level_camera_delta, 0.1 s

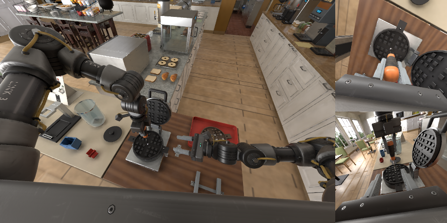R 49 514 215, -91 28 30, 31 0 95, 54. L -124 518 285, 1 100 -2, 13 2 99, 29. Base. Camera 1612, 0 78 63, 100 0 0

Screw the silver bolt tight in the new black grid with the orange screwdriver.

R500500500500500500500 L502502500500563500471
